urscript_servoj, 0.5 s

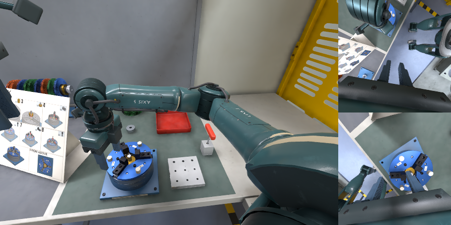R joints 79 30 -74 101 -98 101 29, 451 -99 144, 1 1 -100, 64 -77 0, 60. L joints 132 17 -99 87 -51 96 -37, 399 31 379, 0 0 -100, -96 27 0, 22. Torso joints 419. Base. Head -37 34. Camera 100 -53 515, 66 -50 -57, -60 -80 0
servoj([1.3725, 0.5251, -1.2959, 1.7635, -1.7161, 1.7624, 0.5104]) # right
rq_move(115) # right
servoj([2.3022, 0.3034, -1.7314, 1.5262, -0.8826, 1.6763, -0.6381]) # left
rq_move(204) # left
set_torso([0.419])
set_base([0.000, 0.000, 0.0000])
set_head([-0.6478, 0.6020])

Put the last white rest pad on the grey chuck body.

servoj([1.3433, 0.6220, -1.3653, 2.2592, -1.6753, 1.7369, 0.9205]) # right
servoj([2.3032, 0.3024, -1.7308, 1.5231, -0.8820, 1.6786, -0.6393]) # left
set_torso([0.418])
set_base([0.000, 0.000, 0.0002])
